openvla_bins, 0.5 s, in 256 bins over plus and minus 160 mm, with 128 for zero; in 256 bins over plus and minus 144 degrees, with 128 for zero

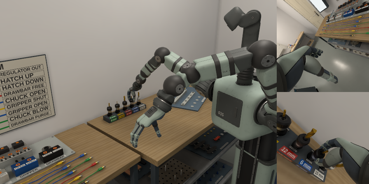R -46 57 1670, 3 94 34, -61 -25 75, 28, tips 12 19 104, 20 60 105, 5 58 105, -9 35 48. L 27 158 792, 3 94 35, 91 -17 38, 81, tips 13 10 103, 18 -89 104, 3 -89 105, -11 -90 102. Base. Camera 1579, -3 -94 -35

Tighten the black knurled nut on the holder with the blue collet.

128 127 129 130 177 146 39 129 131 127 128 126 127 128 126 128 128 129 128 128 128 128 128 128 128 255 128 128 128 128 128 128 128 128 128 128 128 128 128 128 128
